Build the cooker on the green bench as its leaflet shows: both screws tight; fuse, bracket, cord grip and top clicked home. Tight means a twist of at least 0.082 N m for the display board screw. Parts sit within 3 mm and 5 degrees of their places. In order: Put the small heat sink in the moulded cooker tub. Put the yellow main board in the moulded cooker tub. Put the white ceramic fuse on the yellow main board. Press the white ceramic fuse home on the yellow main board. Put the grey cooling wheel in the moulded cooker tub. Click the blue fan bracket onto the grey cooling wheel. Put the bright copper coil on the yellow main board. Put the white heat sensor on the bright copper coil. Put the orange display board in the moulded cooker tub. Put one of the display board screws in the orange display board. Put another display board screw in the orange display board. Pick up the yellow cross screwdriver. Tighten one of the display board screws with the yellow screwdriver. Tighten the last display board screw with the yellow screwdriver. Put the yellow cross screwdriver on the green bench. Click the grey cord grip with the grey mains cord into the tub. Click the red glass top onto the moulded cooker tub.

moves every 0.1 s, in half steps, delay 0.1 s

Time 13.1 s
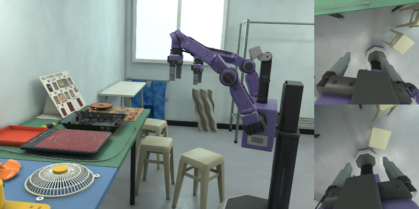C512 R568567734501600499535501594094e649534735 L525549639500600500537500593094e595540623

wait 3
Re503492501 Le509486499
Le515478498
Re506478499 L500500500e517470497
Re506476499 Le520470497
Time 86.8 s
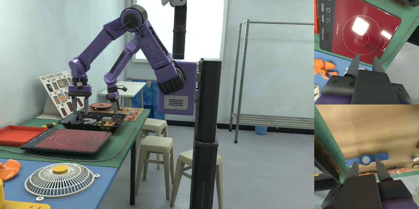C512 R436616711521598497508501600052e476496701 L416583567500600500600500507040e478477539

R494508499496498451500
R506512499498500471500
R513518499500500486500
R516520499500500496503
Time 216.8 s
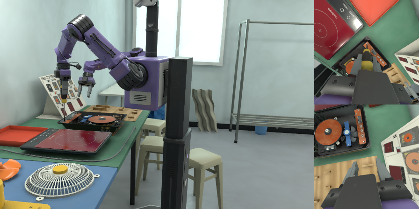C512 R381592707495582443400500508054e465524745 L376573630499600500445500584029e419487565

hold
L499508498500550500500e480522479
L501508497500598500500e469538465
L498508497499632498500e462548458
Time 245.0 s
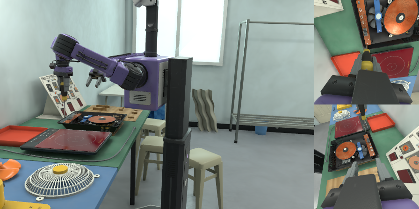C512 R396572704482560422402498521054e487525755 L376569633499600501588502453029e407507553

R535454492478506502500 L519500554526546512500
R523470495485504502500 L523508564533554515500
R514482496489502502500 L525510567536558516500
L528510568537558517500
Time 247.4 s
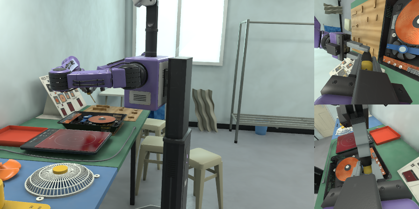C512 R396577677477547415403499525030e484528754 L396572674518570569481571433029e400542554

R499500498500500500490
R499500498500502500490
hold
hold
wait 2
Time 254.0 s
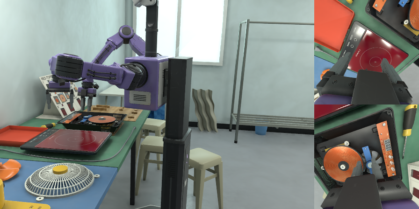C512 R402601652497599488402499518030e451491700 L384584592500600500597500524094e422524515

R622502526516494495500
R615500523514494496496
R600500521513494494500
R582504518510494496495
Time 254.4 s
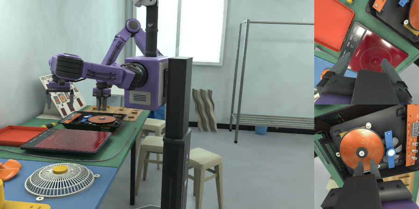C512 R421602657498600496401499515023e461481695 L384584592500600500597500524094e422524515

R553512514507496496500
R531518509
R514516503
R506510501
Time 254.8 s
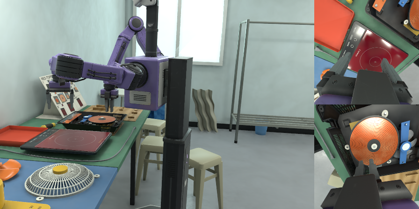C512 R433604659501600500401500512018e465477692 L385584592499600500597501524094e422524515

hold
R500502500
hold
hold
hold
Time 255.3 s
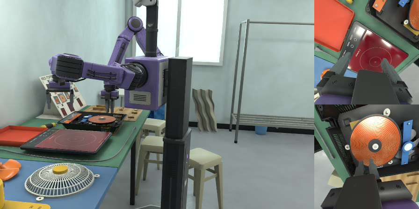C512 R433605659501600500401501512018e464478691 L384584592499600500597501524094e422524515

B496500501
B485500504
R503498501501500502500 B470500506
B457500503
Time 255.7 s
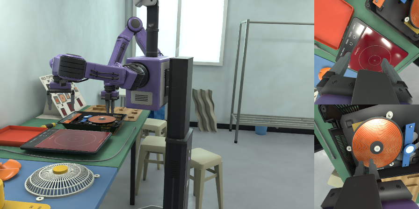C512 R435605657502600500400502509018e465478690 L388584588500600500596500527094e426524513

B448501504
B444501506
B445501508
B452501508
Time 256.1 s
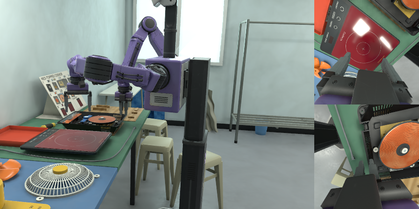C512 R457604649500600501400500507018e484477683 L413584579499600500596501530094e450524506

B464501507
B479501504
R494502501 L492502503
hold
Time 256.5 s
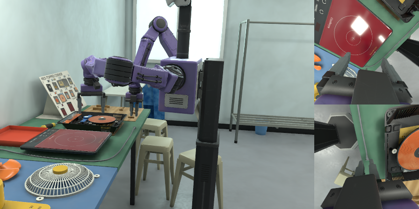C512 R470604645500600501400500505018e498477679 L427583574499600500595501531094e468524500

hold
hold
hold
hold
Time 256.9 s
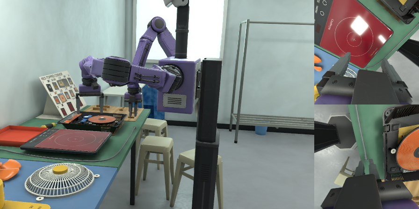C512 R469605645500600501400500505018e498477679 L425584574500600500595500531094e468524501

hold
hold
hold
hold
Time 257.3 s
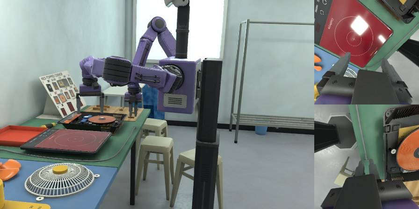C512 R469605645500600501400500505018e498477679 L425584574499600500595500531094e468524500

hold
hold
R501514497 B500500500
R502526496
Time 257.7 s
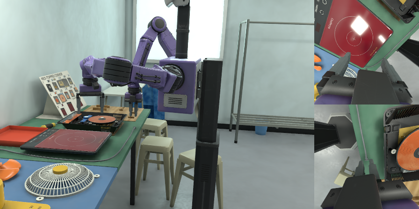C512 R469605645500600501400500505018e498477679 L425584574499600500595501531094e468524500

R502530496
R501522497500502500500
R500514500
R500506500
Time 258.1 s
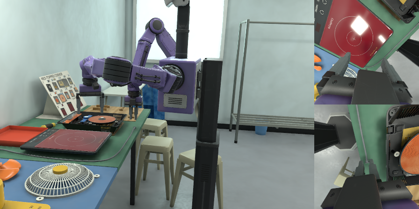C512 R469609644501600501400501505018e495479675 L425584574499600500595501531094e468524500

hold
hold
hold
R500518500500502500500
R501536502500504500500
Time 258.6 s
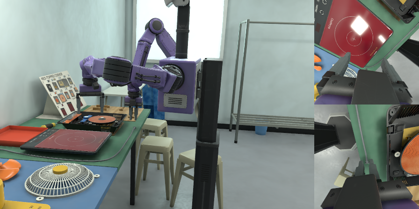C512 R469610644500600501400500505018e494480674 L425584574499600500595501531094e468524500

R503552501500506500500
R503554501500506500500
R503550501
R502542499500504500500
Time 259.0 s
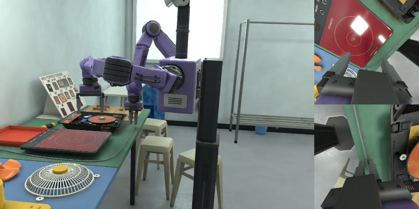C512 R470618644501600501400501509018e490484668 L425584574499600500595501531094e468524500

R500534500
R500524500
R500514500
hold
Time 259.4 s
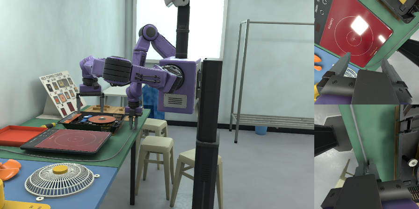C512 R470624644501600501401501510018e486489663 L425584574499600500595501531094e468524500

hold
R500500500500500500483
hold
hold
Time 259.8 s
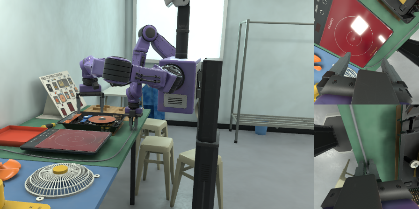C512 R470625644501600501401501510016e486489662 L425584574499600500595501531094e468524500

hold
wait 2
R501476502
R499452503e523468545
R499426503500498500500
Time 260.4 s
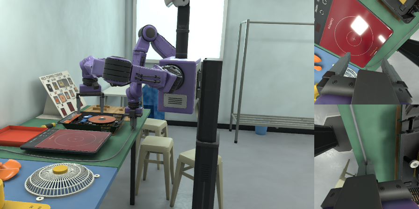C512 R470624644501600501401501510006e486489663 L425584574499600500595500531094e468524500

R498414501500496500500
R496420498500488500500
R494438490499476498500
R487464480499454498500
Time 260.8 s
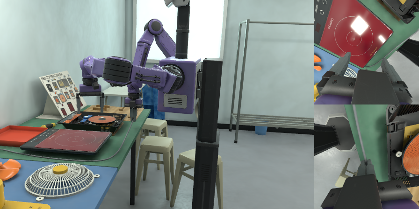C512 R469610644500600501400500508006e494480675 L425584574499600500595501531094e468524500

R479482470499436498500
R475496464499416498500
R471500457496406498500
R470502455496398498500
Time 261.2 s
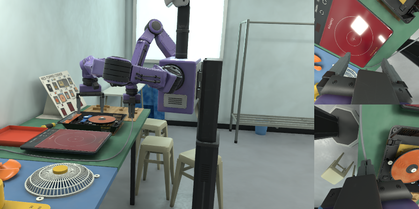C512 R466605640501600501404501471006e492482682 L425584574499600500595501531094e468524500

R470500455496398498500
R469500458497398499500
R469500458497402499500
R472500463497412499500
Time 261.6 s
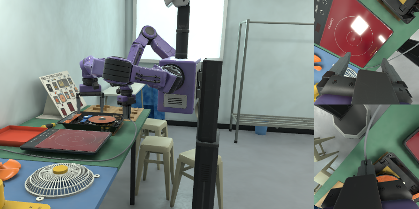C512 R461606632503600500441502420006e483492688 L425584574499600500595501531094e468524500

R478502469497426499500
R485510479497448499500
R492520486497468499500
R497524492498484501500e485524498
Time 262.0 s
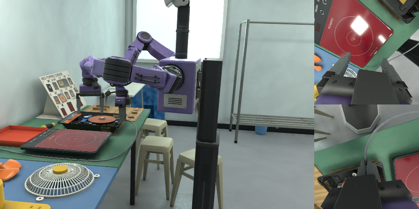C512 R457606626503600501482501402006e478500689 L425584574499600500595501531094e468524500

R501520497
R500512500
hold
hold
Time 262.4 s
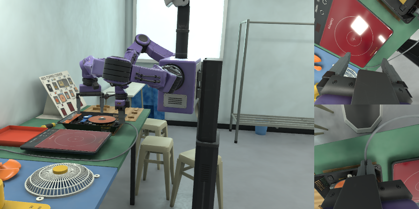C512 R456610625503600500492500400006e476503688 L425584574499600500595501531094e468524500

R502500499
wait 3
R503500501500498500500
R504502502
R506504501
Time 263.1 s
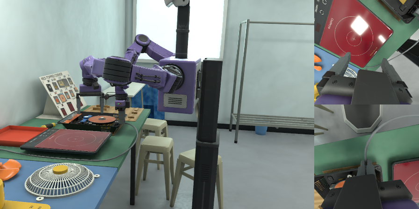C512 R456610625503600500492500400006e475503688 L425584574499600500595501531094e468524500

R507504503502498499500
hold
hold
hold
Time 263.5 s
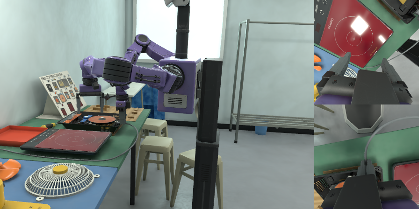C512 R457611625503600501493501400006e475503688 L425584574499600500595501531094e468524500

hold
R501504502
R503506501
R503510501498502501500
R503510501
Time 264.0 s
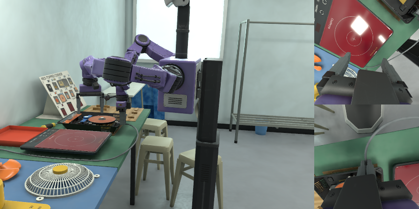C512 R458612625503600501493501400006e475503688 L425584574499600500595501531094e468524500

R501512502
R502514503
R502514503
R502514503501500497500
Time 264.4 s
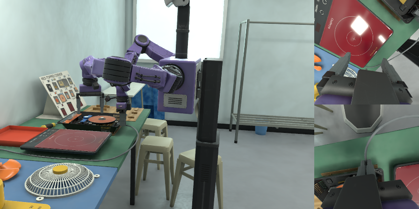C512 R458613625502600500493500400006e475504688 L425584574499600500595501531094e468524500

hold
hold
hold
R500500500500500500500
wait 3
R501500502500500500514
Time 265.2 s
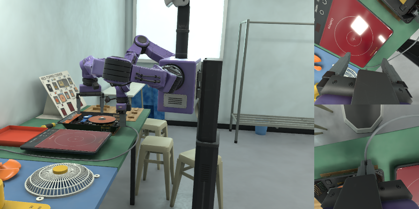C512 R458614625503600500493500400006e474505687 L425584574499600500595501531094e468524500

hold
hold
hold
hold
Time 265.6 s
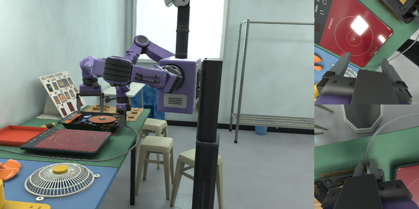C512 R458614626503600500492500400020e474505687 L425584574499600500595501531094e468524500

hold
R500480500 L486508481500506500500
R500462500 L468516459500514500500
R496442498502504499500 L449530433500522500500
R491440496502508499500 L436538415500526500500
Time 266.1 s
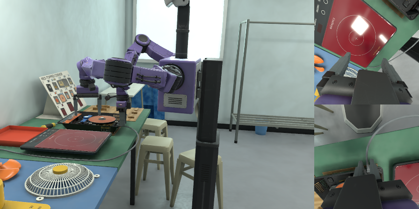C512 R458610626503600500492500400020e476503688 L422585570499600500596500526094e469525499

R472452493502522499500 L429546405500530500500
R453474492500540500500 L427548401500530500500
R425492485500564500500 L427548401498532501500
R403500480503584501500 L427546401498530501500
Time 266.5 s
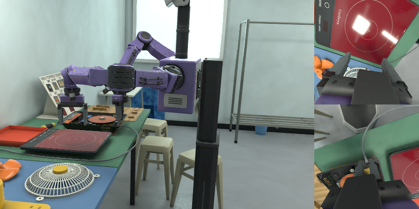C512 R453603625503600500480501402020e478499688 L411592555500600501599500511094e472530496

R389500477503596501500e482518441 L434544412498528501500e496522500
R382496476504600502504e483524438 L444542424498524501500
R382496476502602503500 L462544450499516503500
R383500478502602503504 L480546475499508503500
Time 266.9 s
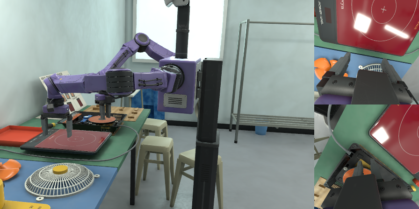C512 R434602621503600500431502428025e475502678 L399601539501600500600499493094e471533497

R388500478502596503500 L492540491
R396500477502588503515e478566438 L499530498
R415502480502572503500e479572459 L499516498
R435508486502556503515e480572475 L500508500
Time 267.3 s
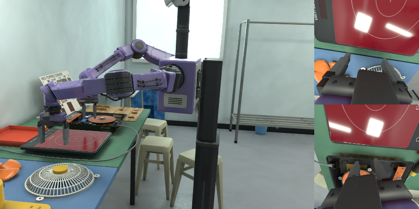C512 R412602616502600501401502486044e471511666 L397609536500600500599500489094e470535497

R459522495502536503500e486558485
R480534498501520502535e492544495
R494534501
R498526501
